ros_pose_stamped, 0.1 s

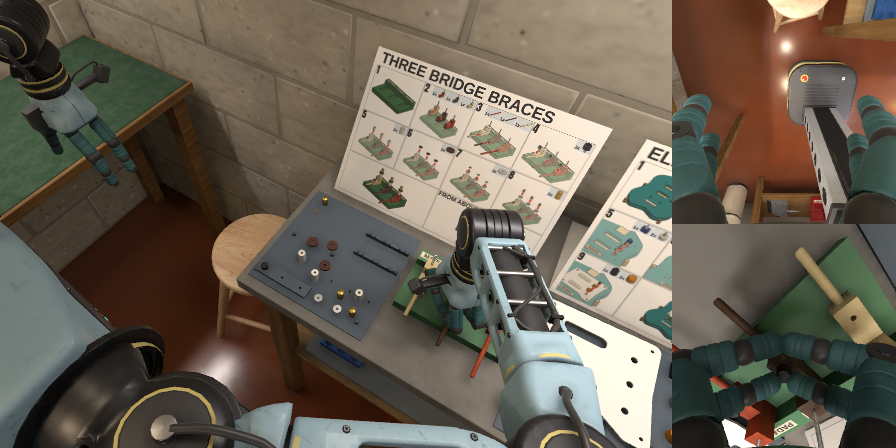R 465 -363 889, -1 0 -100, 69 72 0, 0, tips 19 -7 107, 19 5 107, -19 10 109, -19 -10 109. L 318 250 1047, 0 0 -100, 0 -100 0, 112, tips 19 66 131, 19 -66 131, -19 -66 131, -19 66 131. Base. Camera 93 -344 1553, 51 29 -81, 52 -86 2
right_pose: {position: {x: 0.4649, y: -0.3628, z: 0.8892}, orientation: {x: -0.373, y: -0.928, z: 0.001, w: 0.004}}
right_gripper: {position: 0.0000}
right_thumb: {thumb_x: 0.0186, thumb_y: -0.0070, thumb_z: 0.1072}
right_index: {index_x: 0.0186, index_y: 0.0054, index_z: 0.1072}
right_middle: {middle_x: -0.0186, middle_y: 0.0099, middle_z: 0.1091}
right_ring: {ring_x: -0.0186, ring_y: -0.0100, ring_z: 0.1090}
left_pose: {position: {x: 0.3185, y: 0.2498, z: 1.0470}, orientation: {x: 1.000, y: 0.000, z: -0.001, w: 0.000}}
left_gripper: {position: 0.1117}
left_thumb: {thumb_x: 0.0186, thumb_y: 0.0661, thumb_z: 0.1310}
left_index: {index_x: 0.0186, index_y: -0.0661, index_z: 0.1310}
left_middle: {middle_x: -0.0186, middle_y: -0.0661, middle_z: 0.1310}
left_ring: {ring_x: -0.0186, ring_y: 0.0661, ring_z: 0.1310}
base: {forward: 0.0000, left: 0.0000, turn_left: 0.000}

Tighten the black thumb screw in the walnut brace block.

right_pose: {position: {x: 0.4621, y: -0.3675, z: 0.8885}, orientation: {x: -0.240, y: -0.971, z: 0.002, w: 0.004}}
right_gripper: {position: 0.0058}
right_thumb: {thumb_x: 0.0186, thumb_y: -0.0120, thumb_z: 0.1092}
right_index: {index_x: 0.0186, index_y: 0.0124, index_z: 0.1092}
right_middle: {middle_x: -0.0186, middle_y: 0.0119, middle_z: 0.1091}
right_ring: {ring_x: -0.0186, ring_y: -0.0120, ring_z: 0.1090}
left_pose: {position: {x: 0.3183, y: 0.2497, z: 1.0471}, orientation: {x: 1.000, y: 0.000, z: 0.000, w: 0.000}}
base: {forward: 0.0000, left: -0.0001, turn_left: 0.000}
